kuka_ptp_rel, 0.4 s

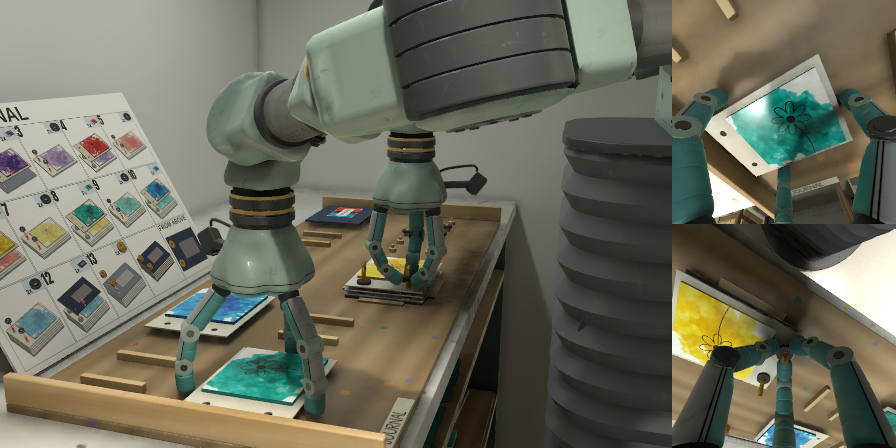R joints 73 6 -84 104 -147 121 144, 396 56 46, 0 0 -100, -1 100 0, 14, tips 0 -15 146, 13 8 146, -13 8 145. L joints 84 59 -100 103 -124 91 -72, 469 349 24, 0 2 -100, 0 -100 -2, 130, tips 0 73 147, 63 -36 147, -63 -36 147. Torso joints 335. Base. Camera 201 937 325, 31 -92 -23, -95 -32 0

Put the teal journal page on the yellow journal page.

R: PTP_REL {A1 -0.13, A2 0.05, A3 -0.07, A4 0.10, A5 -0.09, A6 -0.07, A7 0.08}
R: GRIP(0.0)
R: SET_index({index_x 0.6, index_y 1.0, index_z 1.0})
R: SET_middle({middle_x -1.5, middle_y 1.1, middle_z 0.7})
L: GRIP(127.4)
L: SET_thumb({thumb_x 0.0, thumb_y -2.7, thumb_z 0.1})
L: SET_index({index_x -2.3, index_y 1.3, index_z 0.0})
L: SET_middle({middle_x 2.8, middle_y 1.9, middle_z 0.0})
